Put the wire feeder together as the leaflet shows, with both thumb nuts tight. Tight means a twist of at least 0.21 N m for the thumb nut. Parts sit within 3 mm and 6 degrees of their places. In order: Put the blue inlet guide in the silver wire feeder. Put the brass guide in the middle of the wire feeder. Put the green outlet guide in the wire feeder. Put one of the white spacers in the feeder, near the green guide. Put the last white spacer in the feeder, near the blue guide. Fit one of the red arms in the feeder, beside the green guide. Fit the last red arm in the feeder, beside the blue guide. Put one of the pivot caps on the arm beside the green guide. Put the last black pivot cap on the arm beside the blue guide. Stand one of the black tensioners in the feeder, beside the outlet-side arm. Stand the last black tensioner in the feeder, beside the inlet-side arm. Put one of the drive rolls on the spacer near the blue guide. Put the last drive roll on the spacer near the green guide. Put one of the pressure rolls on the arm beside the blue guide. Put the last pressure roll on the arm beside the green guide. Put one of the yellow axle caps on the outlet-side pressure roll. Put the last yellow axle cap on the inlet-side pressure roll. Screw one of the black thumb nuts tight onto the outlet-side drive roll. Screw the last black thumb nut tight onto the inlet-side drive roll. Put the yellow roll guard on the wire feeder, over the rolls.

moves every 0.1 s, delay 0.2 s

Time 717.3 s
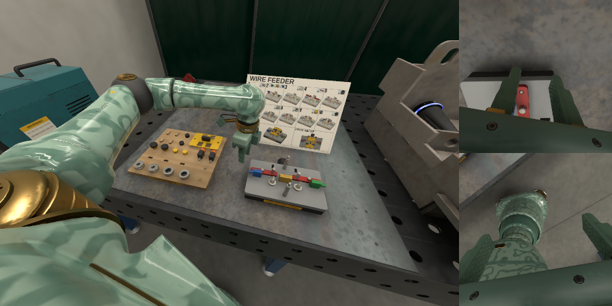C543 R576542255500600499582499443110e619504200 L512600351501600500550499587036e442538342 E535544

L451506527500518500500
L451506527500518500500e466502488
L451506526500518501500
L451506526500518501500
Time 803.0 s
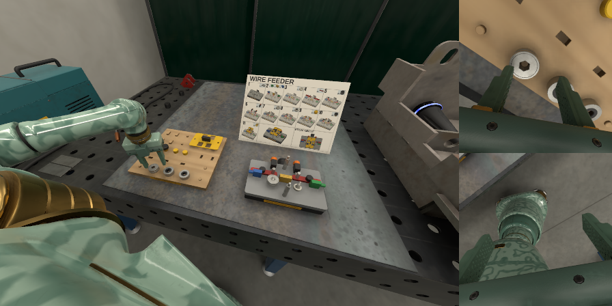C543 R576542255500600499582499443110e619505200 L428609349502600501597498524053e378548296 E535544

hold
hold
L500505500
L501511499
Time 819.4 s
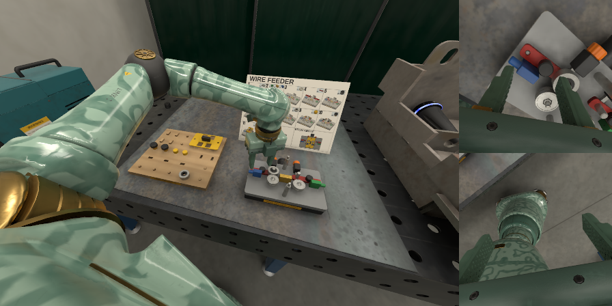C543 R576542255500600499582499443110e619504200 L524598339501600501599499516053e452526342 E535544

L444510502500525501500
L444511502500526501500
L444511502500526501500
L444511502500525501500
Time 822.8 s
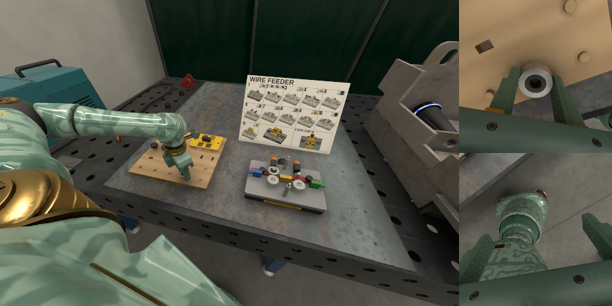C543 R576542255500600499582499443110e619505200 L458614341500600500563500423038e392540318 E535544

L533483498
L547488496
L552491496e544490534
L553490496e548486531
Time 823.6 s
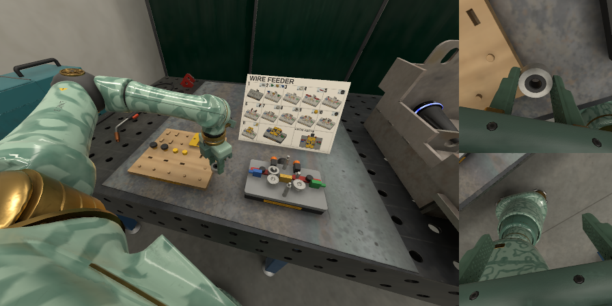C543 R576541255501600499582499443110e619504200 L492601338499600500564500423038e418533336 E535544

L553491496
L554492495
L554493495
L554494496
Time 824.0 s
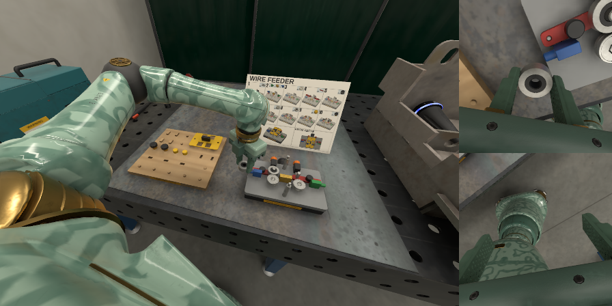C543 R576541255501600499582499443110e619504200 L516598336499600499564500423038e442530342 E535544

L553496496e550499493
L553498496e550500489
L552500496e547504486
L548501497e543507484
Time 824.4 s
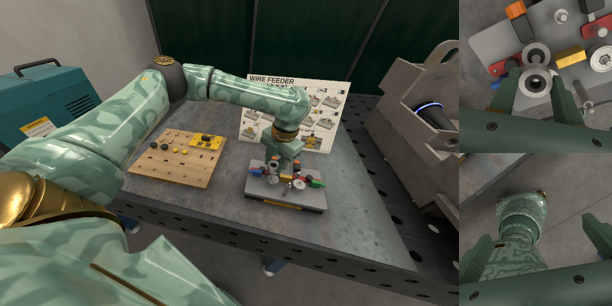C543 R576541255501600499582499443110e619504200 L537596334499600499564500423038e465528341 E535544

L535504498e533507486
L522505499
L510503500
hold
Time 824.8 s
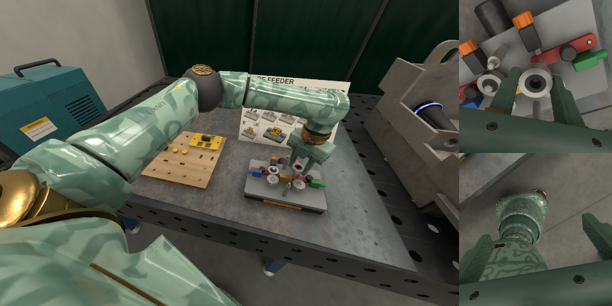C543 R576542255500600499582499443110e618504200 L558597333499600499564500423038e485531334 E535544

L500500500
hold
hold
L499503500
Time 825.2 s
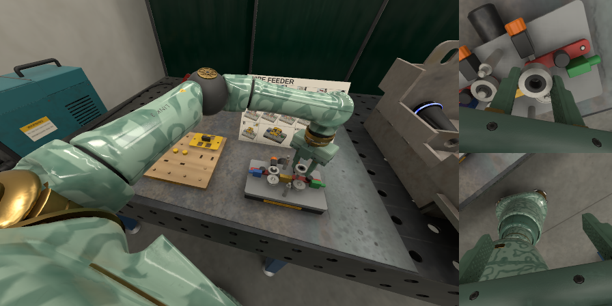C543 R576542255500600499582499443110e619504200 L560598333500600500563500423038e488532333 E535544

L499506499
L499507499
L499507499
L499510500
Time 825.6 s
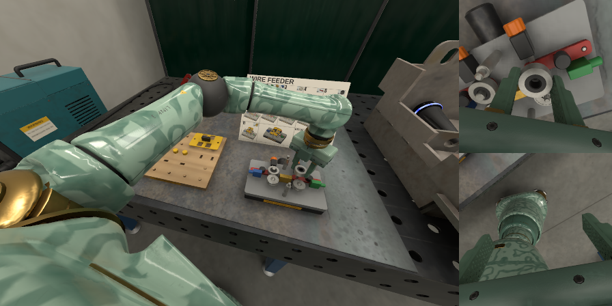C543 R576542255500600499582499443110e619504200 L560600332500600500564500423038e488533333 E535544

L500513500
L500512500500500499500
L500508500
hold
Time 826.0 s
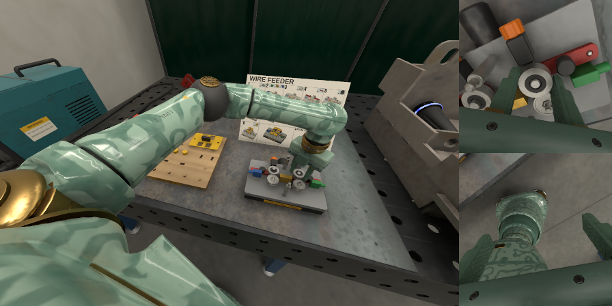C543 R576542255500600499582499443110e619504200 L560605332500600499563499423038e488536333 E535544

L500500499
hold
hold
L499500499500500500510
L499499499500500500505
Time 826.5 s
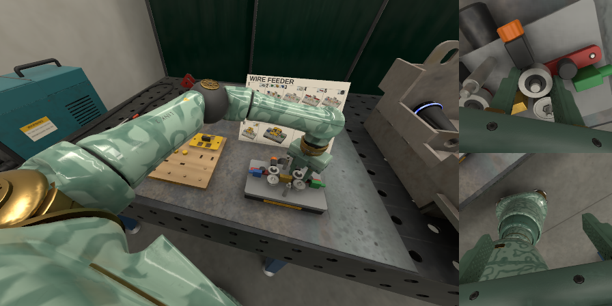C543 R576542255500600499582499443110e619504200 L560606333501600500563499423038e488537333 E535544

hold
L500497500
L500491500
L500482500
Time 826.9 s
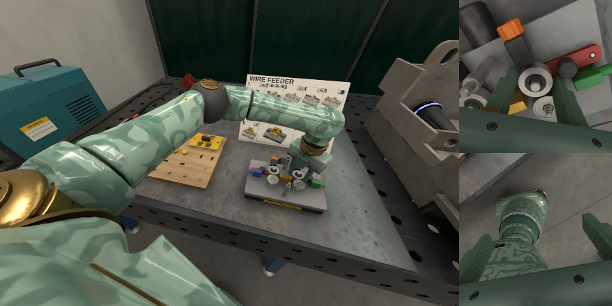C543 R576542255500600499582499443110e619504200 L560606332501600500563499423043e488537333 E535544

L497474500
L493470502500499500493
L482471506500497500500e482479507
L470475510500496500500e471480511
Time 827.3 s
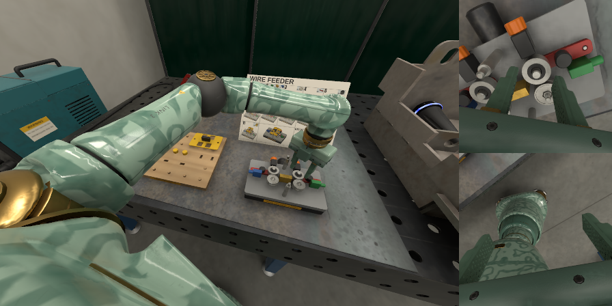C543 R576542255500600499582499443110e619504200 L559598333501600500564499423036e487533333 E535544

L459488514499494500500e461488514
L453501516499493501500e455497514
L451508517500492501500e454502512
L450508517500492501500e453502509
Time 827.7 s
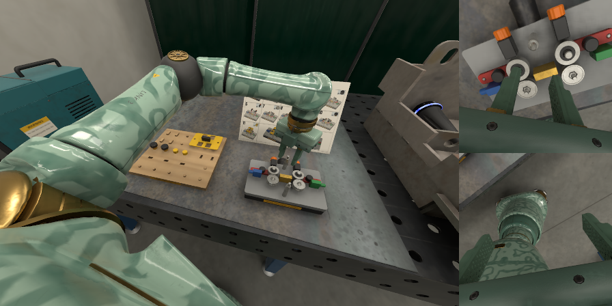C543 R576542255500600499582499443110e619504200 L545590338501600500569499428036e474526338 E535544

L450508517500492501500e453503506
L450508517499493501500e454505503
L450508517499493501500e452503499
L450508516500492501500
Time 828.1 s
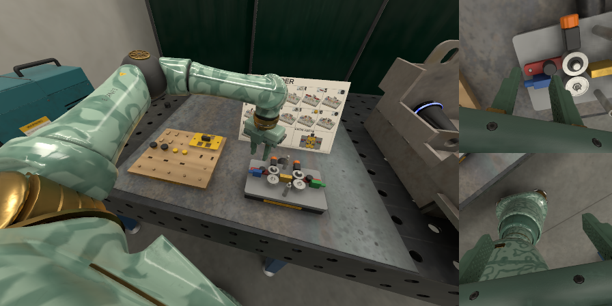C543 R576541255500600499582499443110e619504200 L526593344501600500576499435036e453526342 E535544

L450508516500492500500
L450509516500492500500
L451508517500492501500
L451507517500492501500
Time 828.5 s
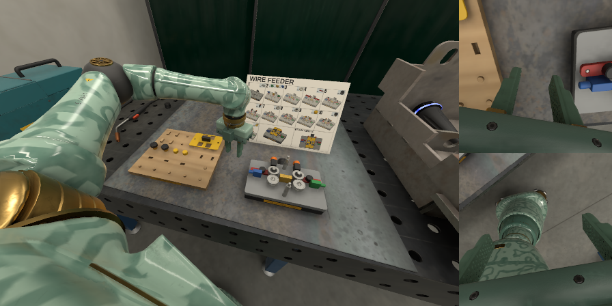C543 R576542255500600499582499443110e619504200 L502597353502600500584499446036e433529341 E535544

L451507516500493501500
L451507516500493501500
L451508517500492500500
L451508517500492500500
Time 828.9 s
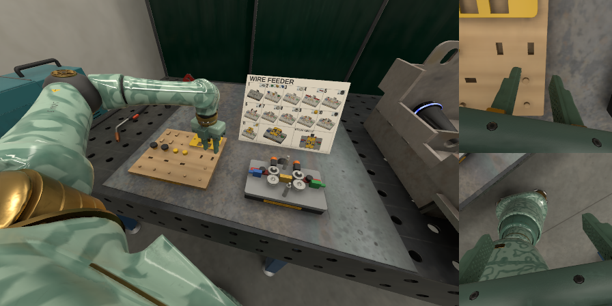C543 R576542255500600499582499443110e619504200 L480600361501600500590499456036e415533335 E535544

L451507516500493501500
L452507516500493501500
L454507516500493500500
L458506514500493500500
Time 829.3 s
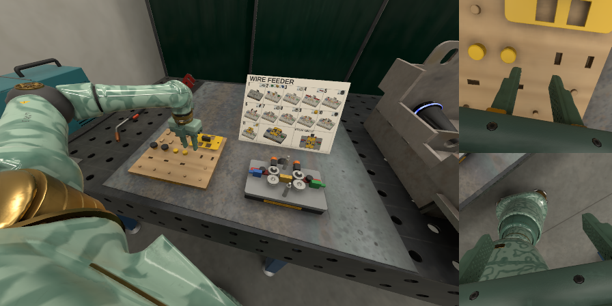C543 R576542255500600499582499443110e619504200 L459604368501600500594499467036e402537327 E535544

L468506510500495501500
L479506507501497501500
L490503504501498500500
hold
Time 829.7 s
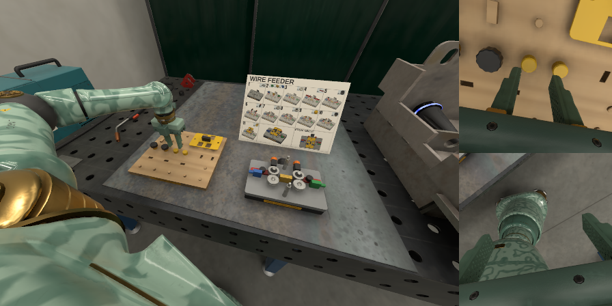C543 R576542255500600499582499443110e619504200 L442607374501600500597499475036e395539321 E535544

hold
hold
L501507500
L502514501
L501516501
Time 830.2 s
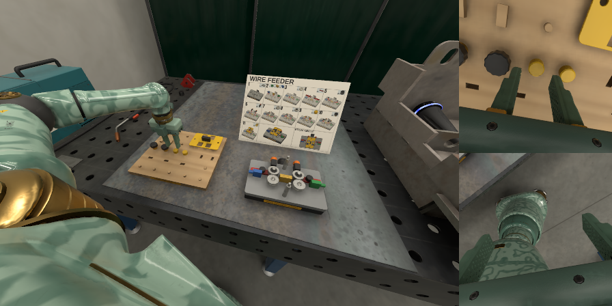C543 R576542255500600499582499443110e619504200 L441608375501600500597499476036e394539320 E535544

L500515500
L500509499
hold
hold
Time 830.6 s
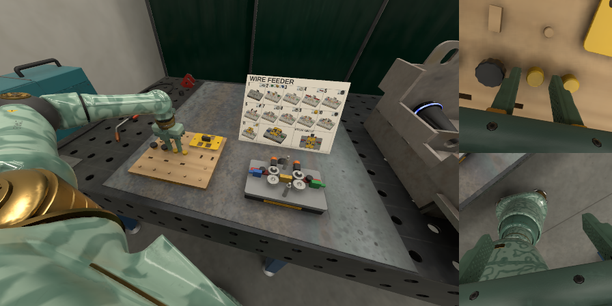C543 R576542255500600499582499443110e619504200 L441613375501600500597499476036e395540321 E535544

L499500500500500500476
hold
hold
hold
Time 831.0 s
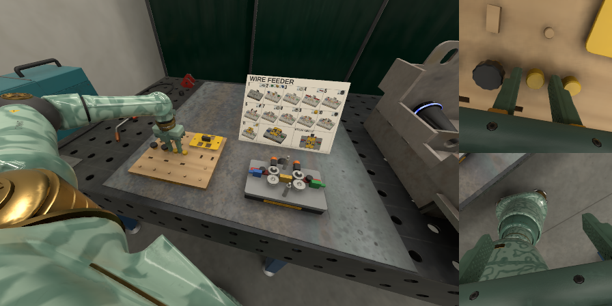C543 R576542255500600499582499443110e619504200 L441615375501600500597499476021e396540322 E535544

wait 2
L500492500
L502485499
L508482496
L516481494
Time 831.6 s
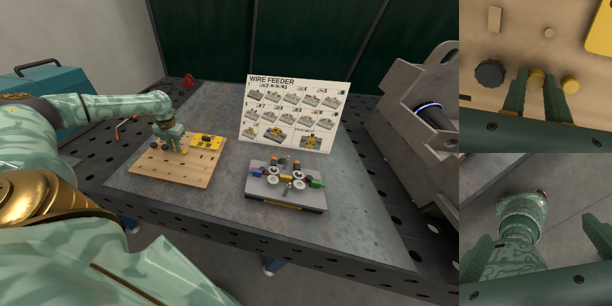C543 R576542255500600499582499443110e619504200 L441614375501600500597499476021e395540321 E535544

L531486489e508493509
L544492485
L549493483
L550494481
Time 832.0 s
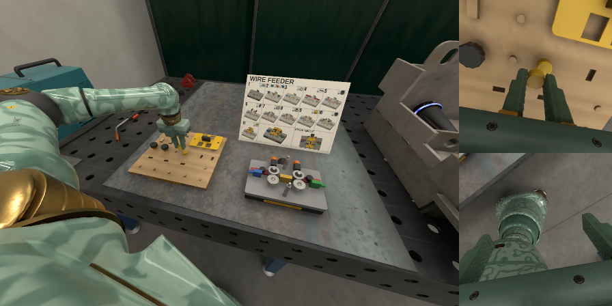C543 R576542255501600499582499443110e619504200 L452606371501600501597499476021e397538323 E535544

L550494482
L551494482
L551494482e533491518
L551493482e537489517
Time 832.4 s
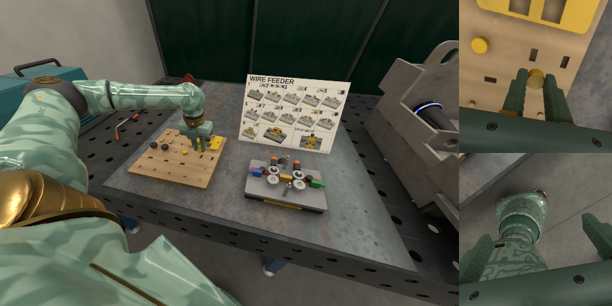C543 R576542255501600499582499443110e619504200 L474604364500600500597500476021e408535331 E535544

L550493482
L550494481
L550494481
L551493482
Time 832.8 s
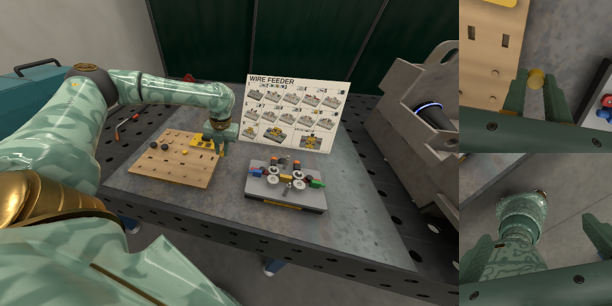C543 R576542255501600499582499443110e619504200 L496601355500600500597500476021e424531338 E535544

L551494482
L550494482e548493502
L550493482e548492498
L550494482e548496495
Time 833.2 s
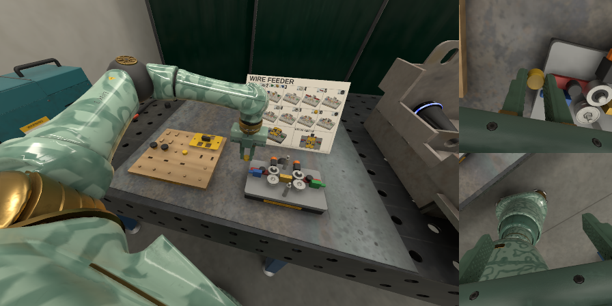C543 R576542255501600499582499443110e619504200 L516599348500600500597500476021e445529342 E535544

L550496481e548499492
L550498482e548502489
L549498483e545503486
L544500484e542503484
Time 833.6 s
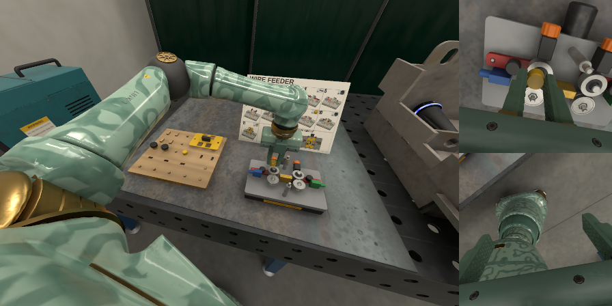C543 R576542255501600499582499443110e619504200 L541597339500600499597500476021e467527340 E535544

L533502488e531504486
L521504493e519506491
L510503497e508504496
Le502501499
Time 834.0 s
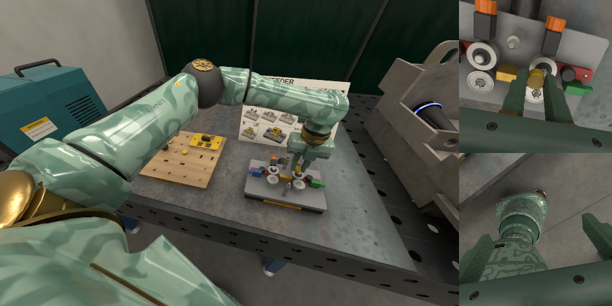C543 R576542255501600499582499443110e619504200 L558597333500600499597500476021e485528334 E535544

hold
hold
hold
hold
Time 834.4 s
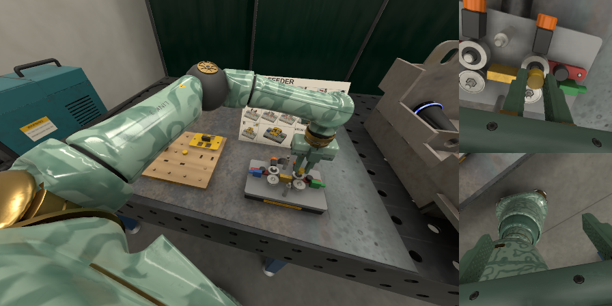C543 R576542255500600499582499443110e619504200 L560598332501600500597499476021e488529332 E535544

hold
L499500501
hold
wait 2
L500502499499500500500
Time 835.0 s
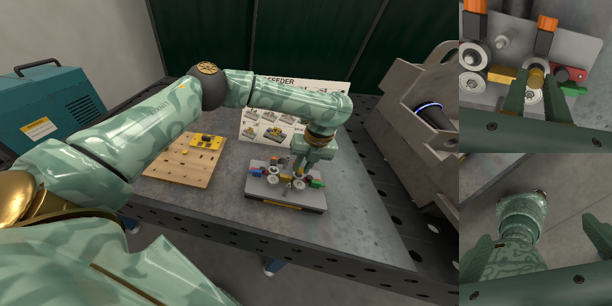C543 R576542255500600499582499443110e619504200 L560598333501600500597499476021e488529332 E535544

L500504500
L500505500
L500504500
L500503500
L499503500
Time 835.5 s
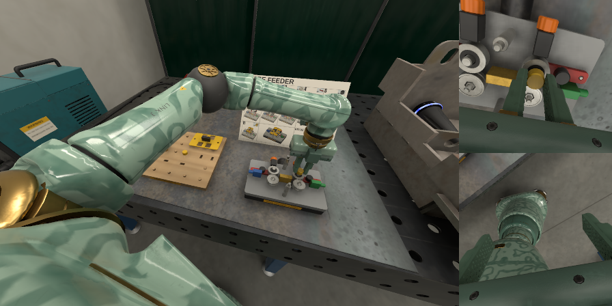C543 R576542255500600499582499443110e619504200 L560600333501600499597499476021e488531332 E535544

L499504500
L500503500
hold
hold
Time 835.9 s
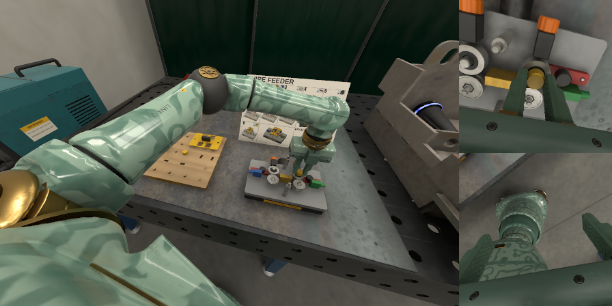C543 R576542255500600499582499443110e619504200 L560601333501600499597499476021e488531332 E535544

hold
hold
L500503500
L500506499
L500509499
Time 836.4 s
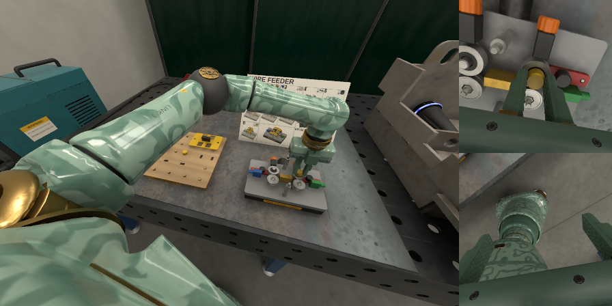C543 R576542255500600499582499443110e619504200 L560601333501600499597499476021e488532332 E535544

L500511500
L500511500
hold
hold
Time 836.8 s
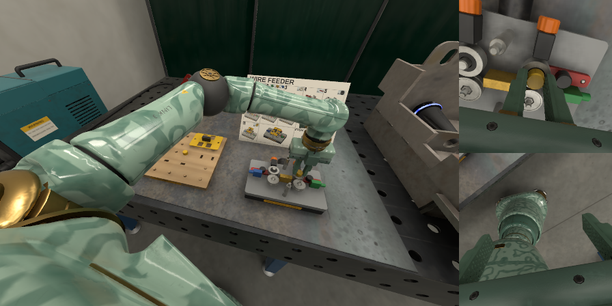C543 R576542255501600499582499443110e619504200 L560602333501600499597499476021e489532333 E535544

hold
L500506500
L500503500
L500500500
L500497500
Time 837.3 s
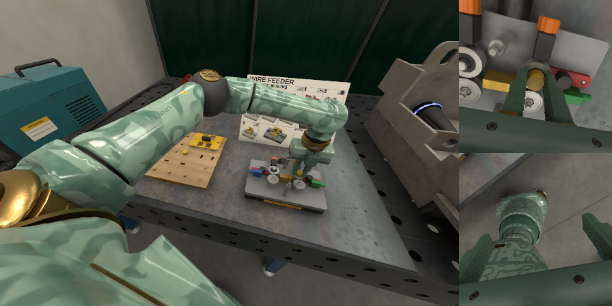C543 R576542255501600499582499443110e619504200 L560603333501600499597499476021e488533333 E535544

hold
L500497499500500500500
hold
hold
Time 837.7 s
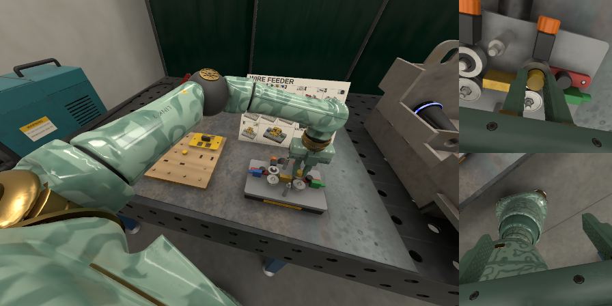C543 R576542255500600499582499443110e619504200 L560602333500600499597499476021e488532332 E535544

L499499500500500500510
L499500500500500500507
hold
L500500500
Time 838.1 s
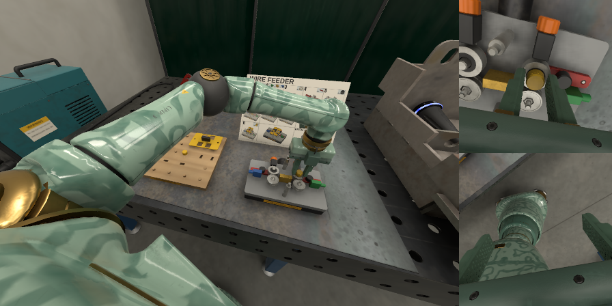C543 R576542255500600499582499443110e619504200 L560602333500600499597500476031e488532332 E535544

L500493499
L498485499
L490483503
L481485506500500500508
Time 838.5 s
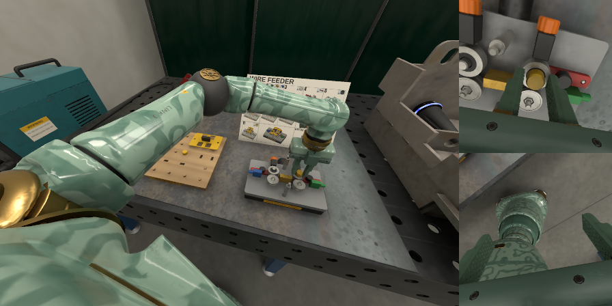C543 R576542255500600499582499443110e619504200 L560602333500600499597500476028e488532332 E535544

L467493512e468489513
L455502516
L449506518
L448506518
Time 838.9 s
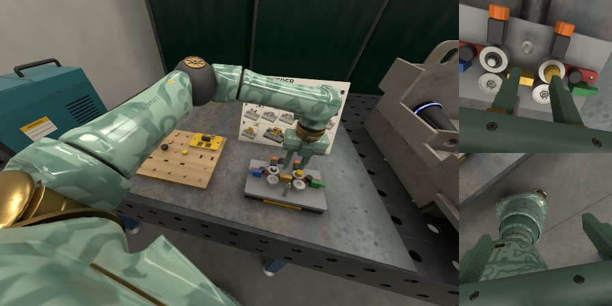C543 R576542255500600499582499443110e619504200 L551596336500600499597499476036e479527336 E535544

L449507518
L449507518
L448508518e452504502
L448508518e452503498
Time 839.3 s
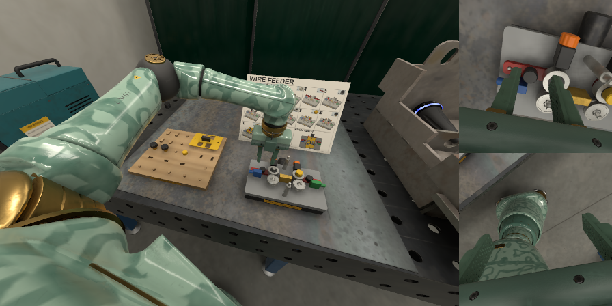C543 R576542255500600499582499443110e619504200 L529598344501600499597499476036e458528342 E535544

L449507518
L449507518
L449508518
L450507518501500500500
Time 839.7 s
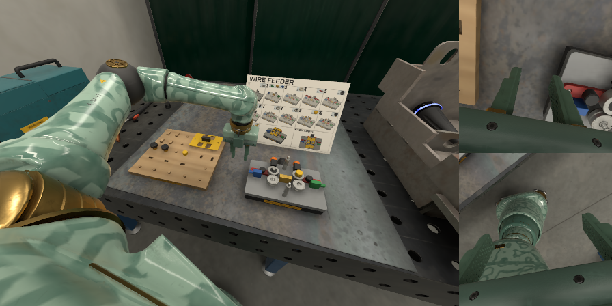C543 R576542255500600499582499443110e619504200 L510601351501600499597499476036e436531341 E535544

L449507518
L449507517
L450507518
L450507518
